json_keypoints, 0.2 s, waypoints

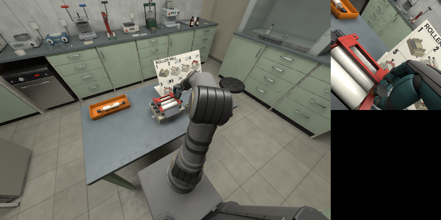R 448 -216 141, -1 0 -100, 100 2 -1, 20, tips 12 23 104, 18 56 106, 3 55 104. Base. Head -29 50. Camera 6 121 642, 56 -32 -76, -49 -87 0
{"arm": {"points": [449.3, -216.0, 260.7, 427.6, -216.3, 141.0, 467.7, -215.5, 140.4], "thumb": [11.7, 22.5, 103.9], "index": [17.9, 55.7, 105.6], "middle": [3.1, 54.6, 104.4]}, "base": [0.0, 0.0, 0.000], "head": [-0.511, 0.869]}

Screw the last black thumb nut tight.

{"arm": {"points": [448.0, -215.7, 259.7, 435.5, -210.4, 139.8, 459.4, -221.0, 139.7], "thumb": [13.6, 35.4, 101.1], "index": [17.1, 46.6, 103.1], "middle": [3.4, 53.0, 104.1]}, "base": [-0.1, 0.0, 0.000], "head": [-0.495, 0.856]}
